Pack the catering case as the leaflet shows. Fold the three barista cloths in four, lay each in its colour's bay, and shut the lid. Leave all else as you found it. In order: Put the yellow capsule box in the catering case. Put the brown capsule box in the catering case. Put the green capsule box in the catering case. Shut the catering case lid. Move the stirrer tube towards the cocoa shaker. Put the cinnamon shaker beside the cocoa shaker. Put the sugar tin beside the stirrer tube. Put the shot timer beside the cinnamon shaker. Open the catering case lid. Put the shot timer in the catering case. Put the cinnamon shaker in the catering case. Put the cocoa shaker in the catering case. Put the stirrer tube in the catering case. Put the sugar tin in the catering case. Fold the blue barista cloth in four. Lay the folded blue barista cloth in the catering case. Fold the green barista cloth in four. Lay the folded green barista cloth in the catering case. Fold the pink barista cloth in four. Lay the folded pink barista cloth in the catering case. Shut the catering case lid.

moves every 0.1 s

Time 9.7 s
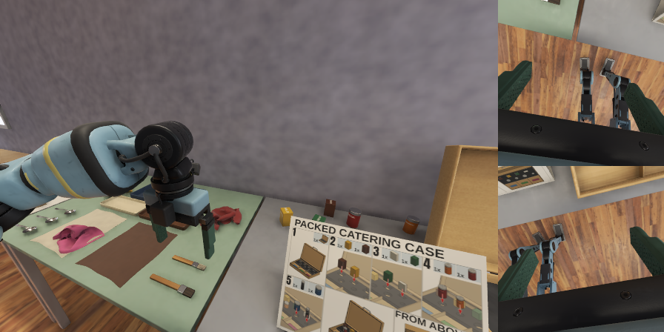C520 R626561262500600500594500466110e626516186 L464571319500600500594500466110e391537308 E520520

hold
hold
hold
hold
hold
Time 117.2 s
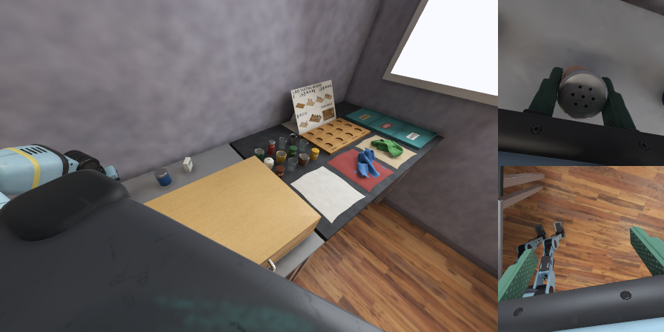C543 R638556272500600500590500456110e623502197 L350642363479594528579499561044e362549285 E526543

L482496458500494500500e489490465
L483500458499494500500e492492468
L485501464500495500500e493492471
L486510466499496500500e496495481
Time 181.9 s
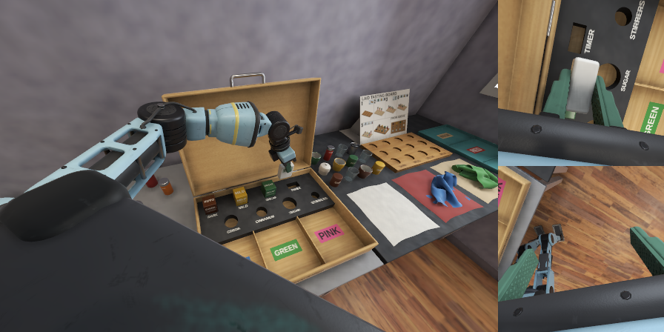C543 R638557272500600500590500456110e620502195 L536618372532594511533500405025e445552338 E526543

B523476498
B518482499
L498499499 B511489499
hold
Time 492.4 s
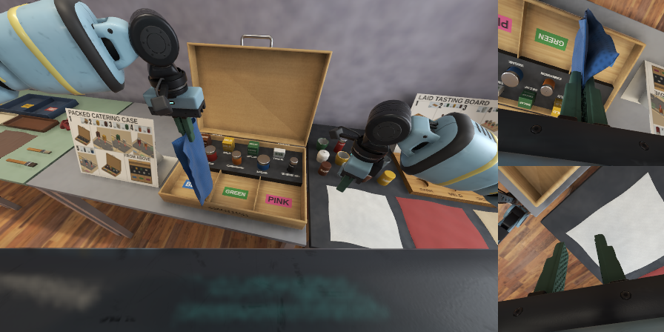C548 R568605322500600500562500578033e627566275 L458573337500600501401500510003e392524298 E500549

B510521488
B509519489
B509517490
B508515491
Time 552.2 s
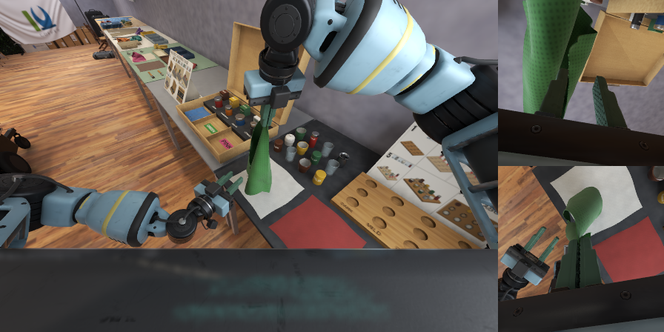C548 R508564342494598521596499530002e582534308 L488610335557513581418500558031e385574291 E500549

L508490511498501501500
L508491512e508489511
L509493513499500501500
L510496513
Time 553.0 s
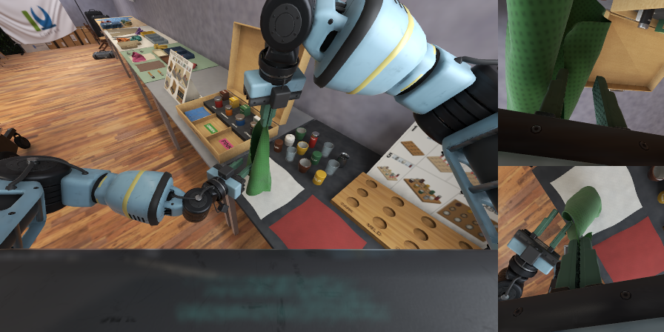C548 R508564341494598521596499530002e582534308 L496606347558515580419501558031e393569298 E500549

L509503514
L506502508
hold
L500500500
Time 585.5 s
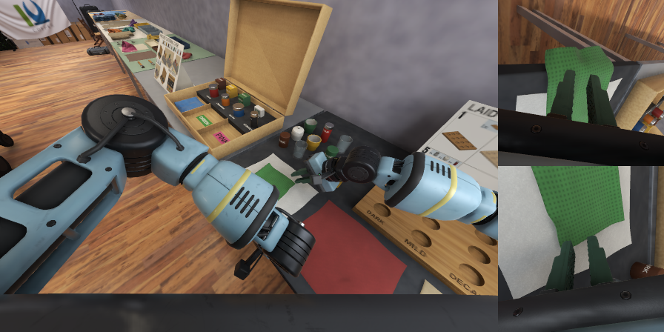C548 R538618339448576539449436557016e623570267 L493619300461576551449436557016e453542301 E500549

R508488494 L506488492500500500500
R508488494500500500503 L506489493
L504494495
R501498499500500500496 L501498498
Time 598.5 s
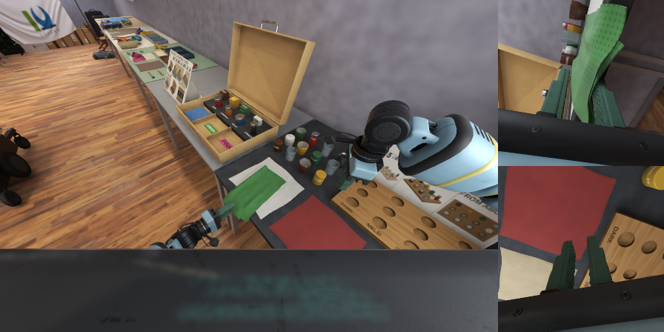C548 R568605322501600500536499593015e626568275 L483658334578500563500600500029e405624240 E500549

L500500500500500500492
L499500500
L499500500500500500492
L499500500
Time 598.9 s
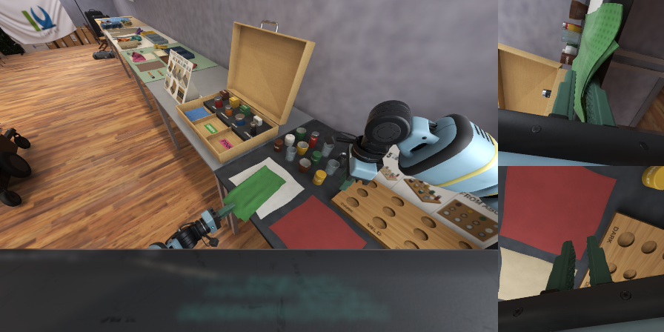C548 R568605322501600500536499593015e626568275 L482658334578500563500600500013e405624240 E500549

L499501500
hold
L499500500
hold
hold
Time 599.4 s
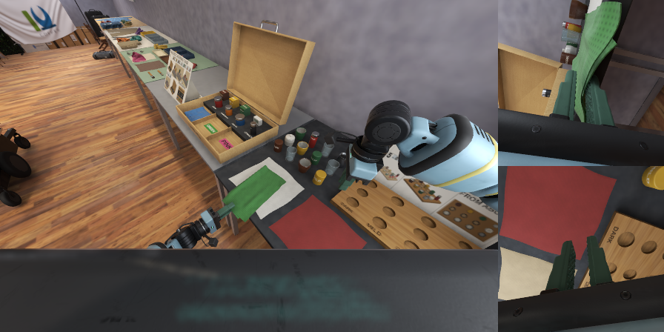C548 R568605322501600500536499593015e626568275 L482659334578500563500600500013e405624240 E500549

hold
L500500500500500500487
hold
hold
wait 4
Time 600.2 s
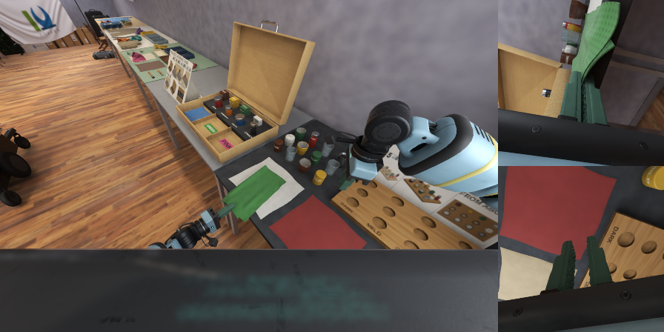C548 R568605322501600500536499593015e626568275 L482659334578500563500600500003e405624240 E500549

L504492502496501504500
L507483503493501509500
L507479504491500511500
L507481504491500511500
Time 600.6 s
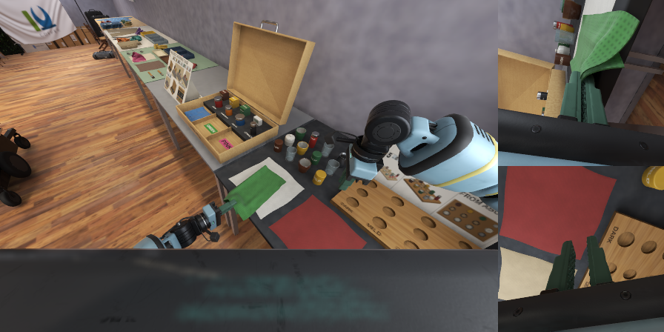C548 R568605322501600500536499593015e626568275 L484653335577514562489599491003e395618246 E500549

L507482506491501511500
L508483506491500511500
L507484506490500512500
L507485506490500512500
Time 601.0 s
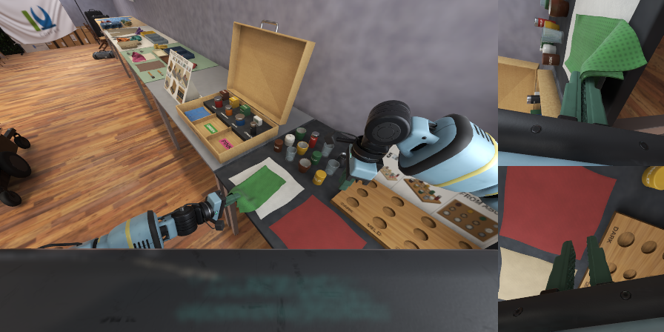C548 R568605322501600500536499593015e626568275 L488645338573534559473594478003e385602267 E500549

L506485506491500512500
L507485505491501511500
L507483506490501511500
L508482505490501512500
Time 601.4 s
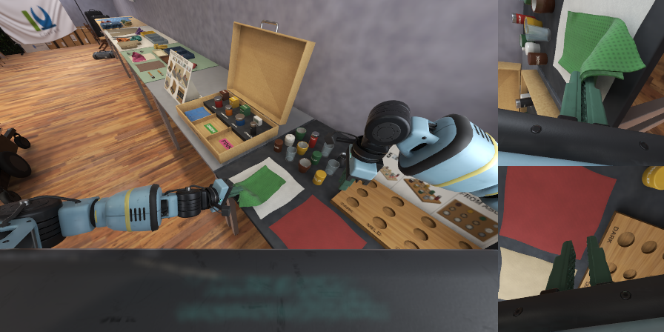C548 R568605322501600500536499593015e626568275 L490639340567552553460586467003e386583286 E500549

L508479506491500512500
L508477507491500511500
L508475507490500511500
L508474507490500512500
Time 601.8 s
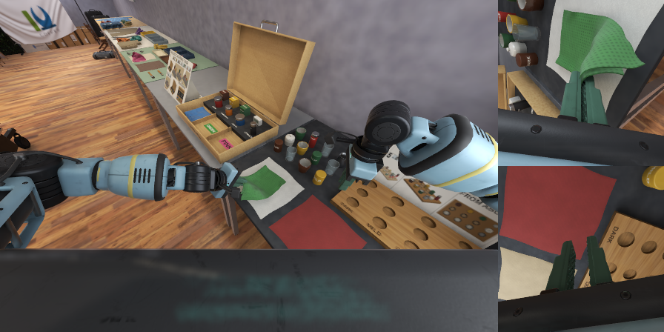C548 R568605322501600500536499593015e626568275 L494628343555571544445570455003e393564300 E500549

L508474507491500512500
L508475507491500511500
L509474506490500511500
L509474506490500511500
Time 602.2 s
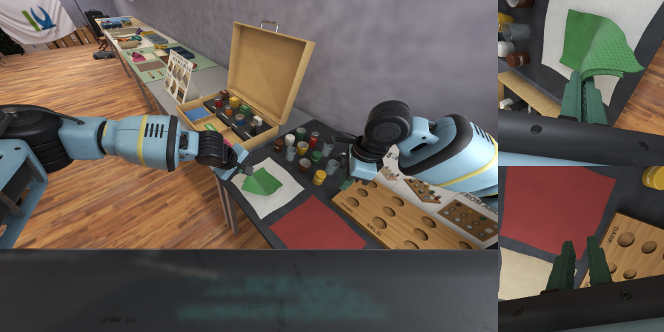C548 R568605322501600500536499593015e626568275 L497617347541585533434553447003e404546307 E500549

L509474506491500511500
L507474505491500511500
L503474504492502511500
L498474502493504510500
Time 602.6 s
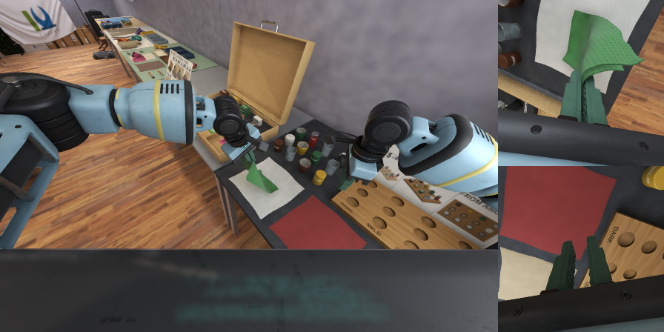C548 R568605322501600500536499593015e626568275 L500605349526594521426533442003e415537310 E500549

L492475500494507509500
L487477498494509509500
L485478498495510509500e504485498
L485478498495511509500e504485498
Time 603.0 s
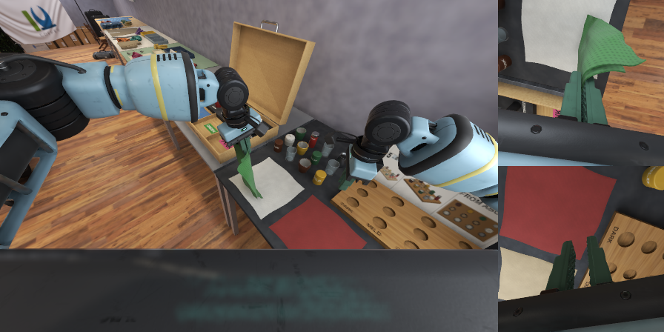C548 R568605322501600500535499593015e626568275 L495595348515598510415518450003e418530309 E500549

L485478498495511509500e504487498
L484478498495511508500e504489498
L482479497496511507500e499489497
R500500500 L480482495497511506500e493490496
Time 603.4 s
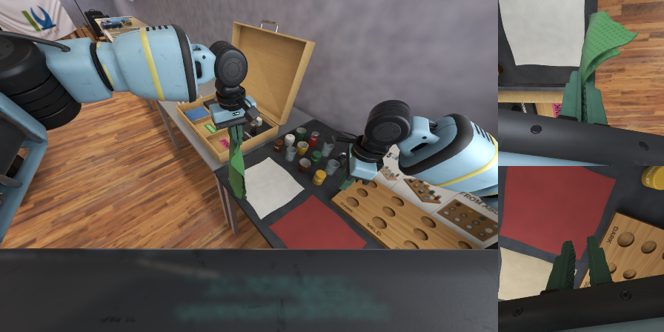C548 R568605322501600501536499593015e626567275 L489586347505600502408506462003e419525308 E500549

L475487492498512504500e484493494
L472487491500513501500
L470489490500513500500
L469492489499513500500
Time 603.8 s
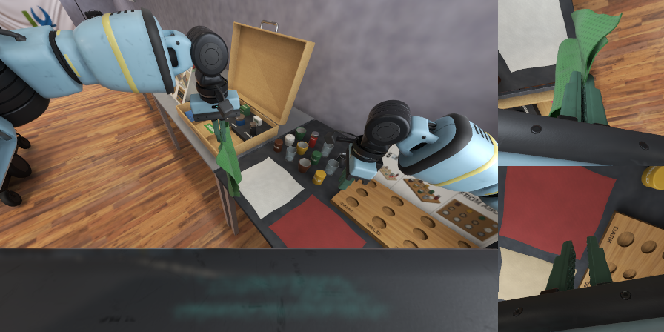C548 R568605322501600501536499593015e626568276 L478580344501600500402501480003e409523305 E500549

L470489489500513500500
L469488489500513501500e472495486
L469489488500514501500e473495485
L472491488499513500500e475498486
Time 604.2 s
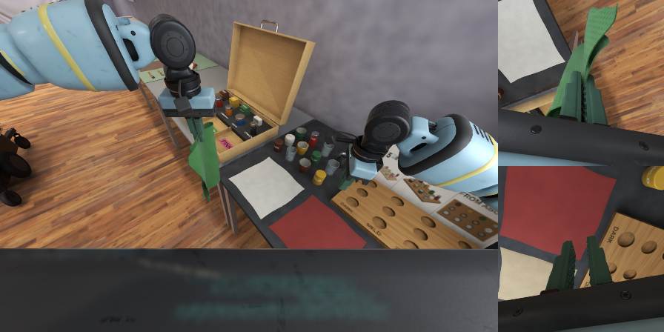C548 R568605322501600500535499593015e626568275 L463575339501600500400501503003e396522299 E500549

L483494493499507500500
hold
L501500500500501500500
L501500500
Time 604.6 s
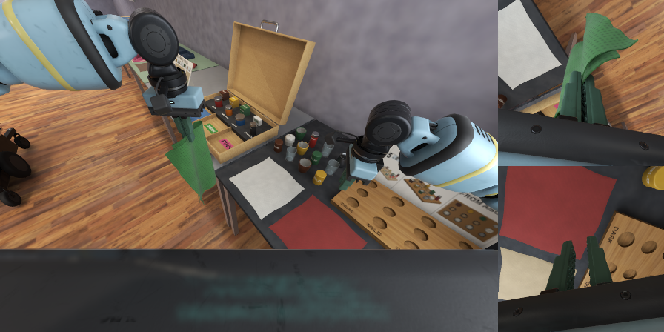C548 R568605322501600500535499593015e626567275 L458573336501600499400501510003e392521297 E500549

L500500500500500500500
hold
hold
hold
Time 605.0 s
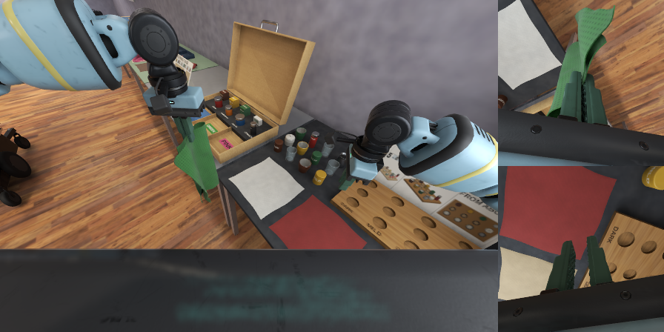C548 R568605322501600500536499593015e626567275 L458573336501600499401501510003e392521297 E500549

hold
hold
hold
B501502498
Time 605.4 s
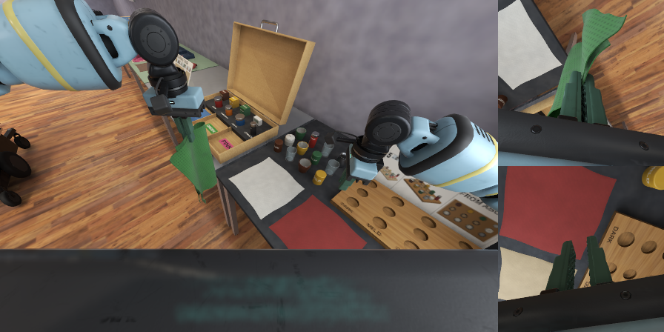C548 R568605322501600500536499593015e626568275 L458573337501600499401501510003e392521297 E500549

B502504496
B503507495
B504509494
B505511492
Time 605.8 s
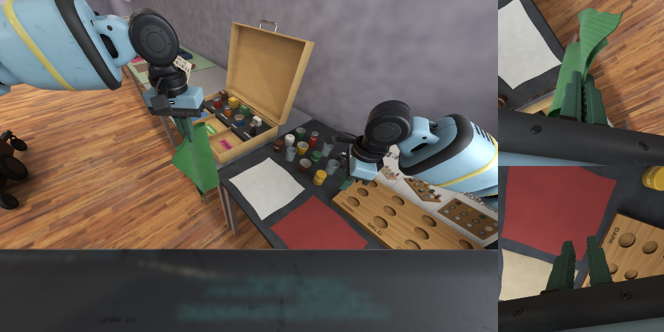C548 R568605322501600500535499593015e626568275 L458573336501600499401501510003e392521297 E500549

B506513490
B508516488
B509518487
B510520485
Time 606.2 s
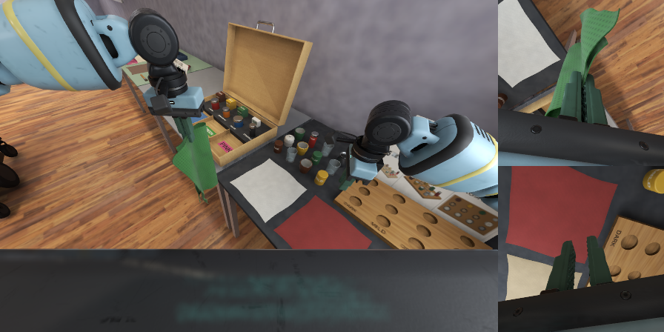C548 R568605322501600500535499593015e626567275 L458573337501600499401501510003e392521297 E500549

B510521484
B511523482
B512525481
B513527479
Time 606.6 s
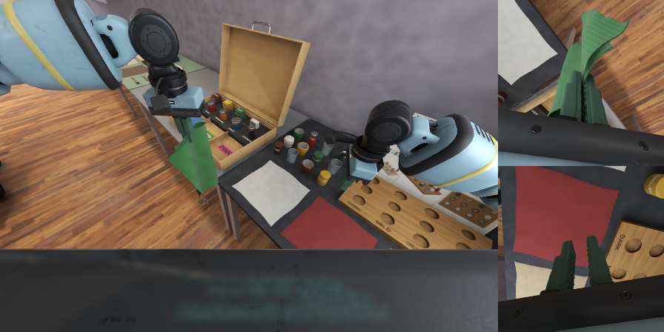C548 R568605322501600500535499593015e626567275 L458573337501600499401501510003e392521297 E500549

B514529478
B515530477
B516532476
B516533475
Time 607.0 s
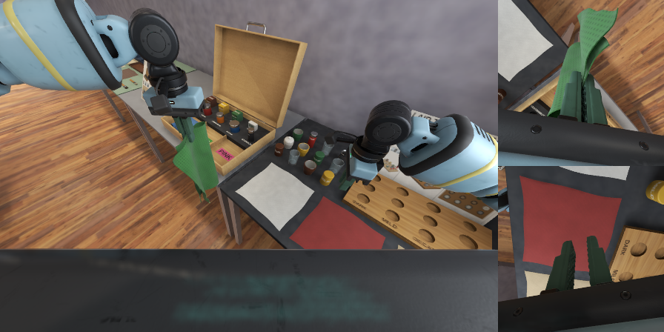C548 R568605322501600500536499593015e626568275 L458573337501600499401501510003e392521297 E500549

B517534474
B518535473
B518536473
B518537472
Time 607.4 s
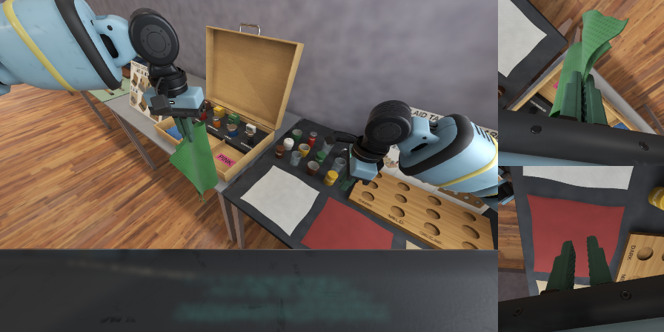C548 R568605322501600500536499593015e626568275 L458573337501600499401501510003e392521297 E500549

B518538472
B519538471
B520539470
B520539470
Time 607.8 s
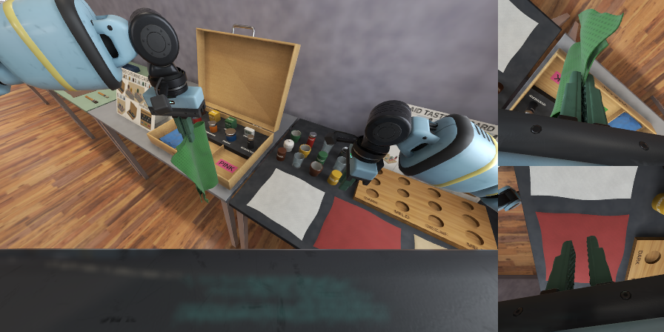C548 R568605322501600501536499593015e625568275 L458573337501600499401501510003e391521299 E500549

B519539470
B519539470
B519539470
B520539471
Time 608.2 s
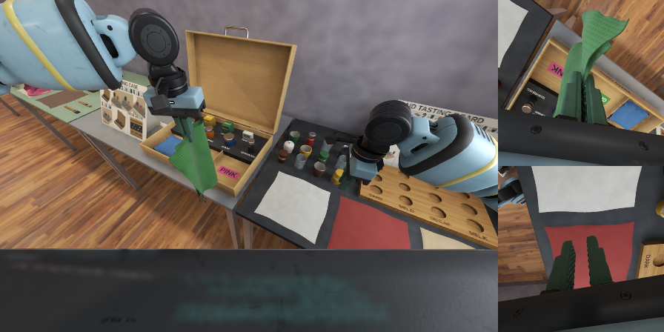C548 R568605322501600500536499593015e625567275 L458573337501600499401501510003e391521299 E500549

B520539471
B519538471
B518538471
B518537472
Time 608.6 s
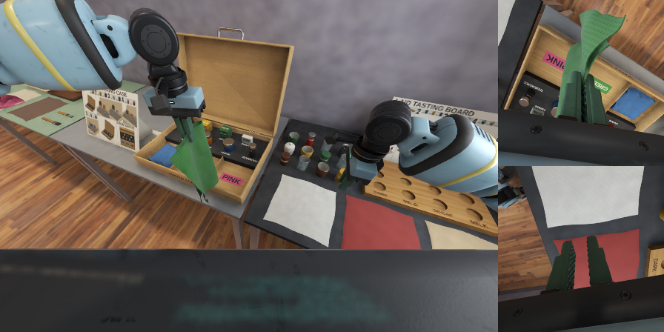C548 R568605322501600500536499593015e626568275 L458573336501600499401501510003e392521297 E500549

B518536473
B518535473
B517534474
B516533475
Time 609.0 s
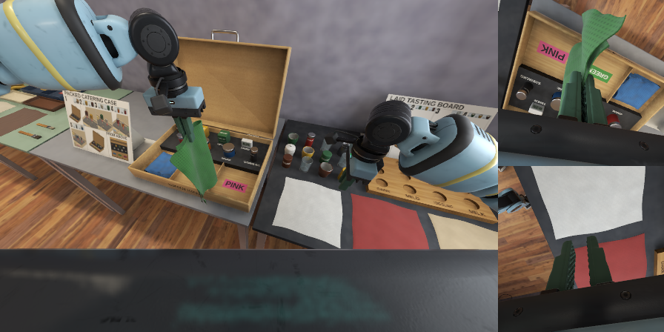C548 R568605322501600500536499593015e627567275 L458573336501600499401501510003e392521296 E500549

B515531476
B514530477
B514528479
B513527480
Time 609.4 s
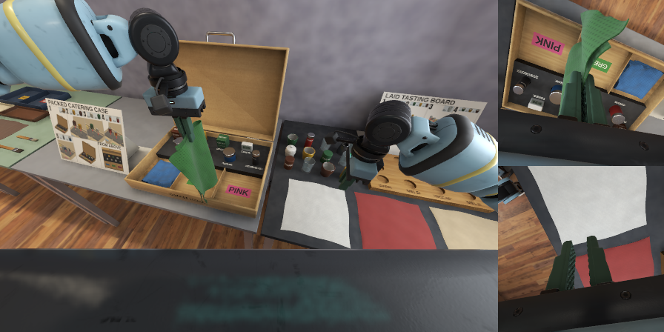C548 R568605322501600500536499593015e626568275 L458573337501600499401501510003e392521297 E500549

B512525481
B511523482
B511521484
B510520486
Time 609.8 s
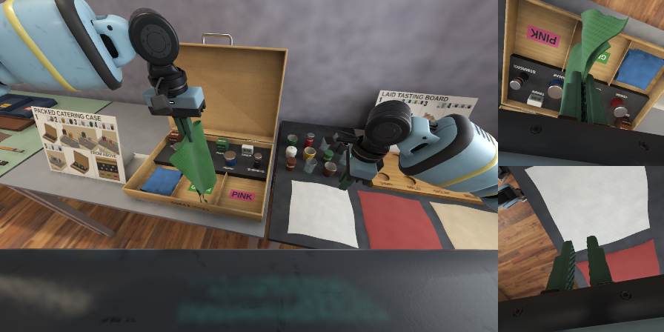C548 R568605322501600500536499593015e626568275 L458573337501600499401501510003e392521298 E500549

B508517487
B507515488
B506513490
B505511492
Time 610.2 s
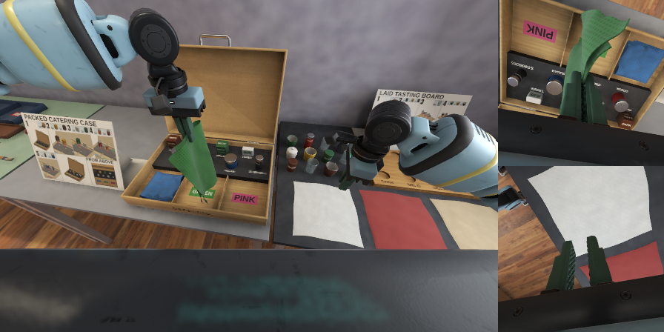C548 R568605322501600500536499593015e626567275 L458573337501600499401501510003e392521297 E500549

B504509494
B503506495
B502504497
hold
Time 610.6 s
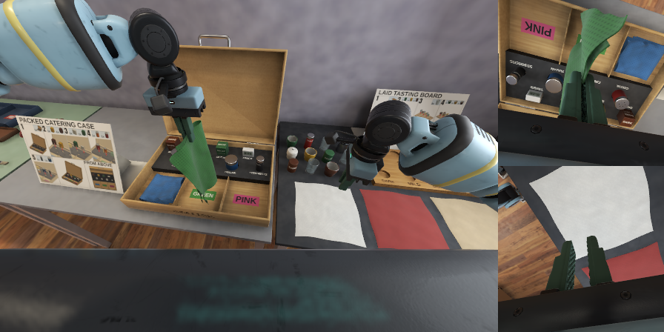C548 R568605322501600500536499593015e627567275 L458573336501600499401501510003e392521297 E500549

hold
hold
hold
hold
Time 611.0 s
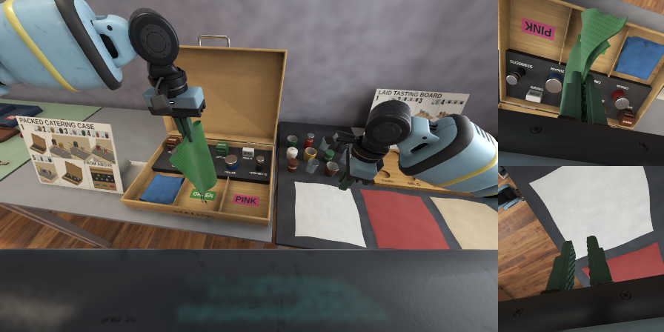C548 R568605322501600500536499593015e626568275 L458573337501600499401501510003e392521297 E500549

hold
hold
hold
hold
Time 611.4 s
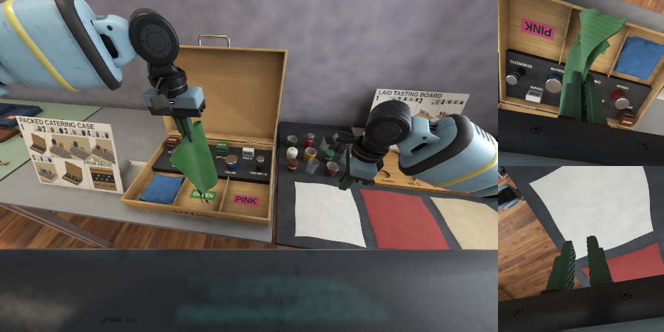C548 R568605322501600500536499593015e626568275 L458573337501600499401501510003e392521297 E500549

hold
hold
hold
hold
hold
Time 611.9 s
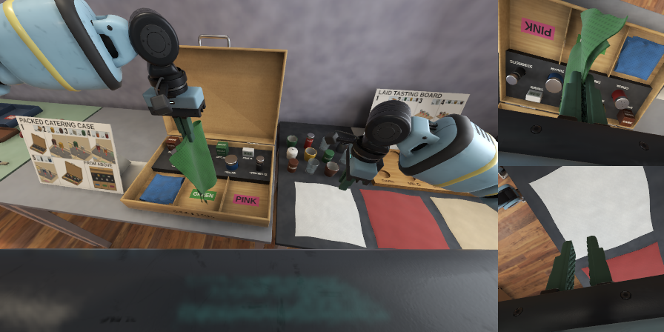C548 R568605322501600500536499593015e626568275 L458573337501600499401501510003e392521297 E500549

hold
hold
hold
hold
L501504503
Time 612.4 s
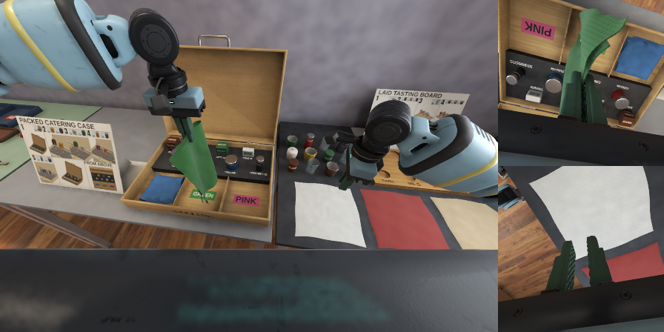C548 R568605322501600500536499593015e626568275 L458573337501600499401501510003e392521297 E500549

L502509506500501500500
L502511508
L502511508501501500500
L502511508501501501500
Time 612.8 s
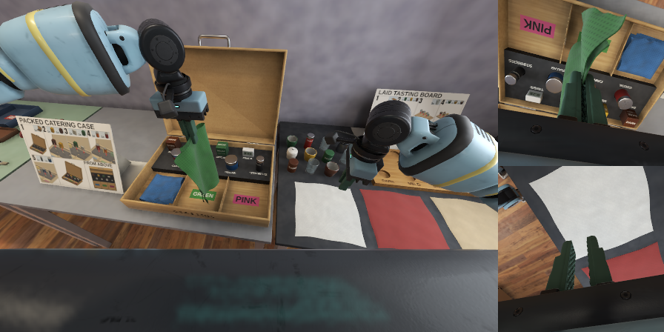C548 R568605322501600500536499593015e626567275 L459577340501600500401501511003e394524298 E500549

L502511507500502501500
L502512508
L502512508501501500500
L502511507
